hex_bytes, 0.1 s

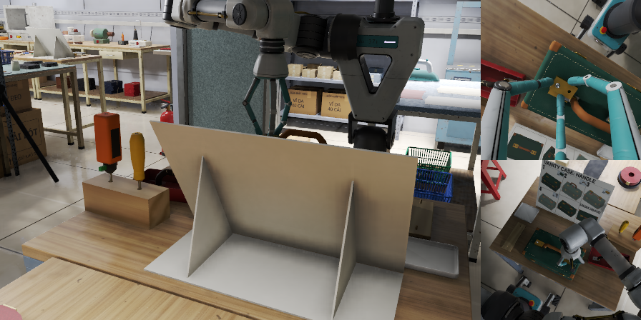R 75 299 1079, 0 100 1, 91 1 -42, 29, tips 0 -22 198, 19 10 199, -17 9 199. Camera 1222, 0 32 95, 100 -1 0

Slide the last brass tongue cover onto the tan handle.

7C180A80C800800800EBC800800800800800800800800800
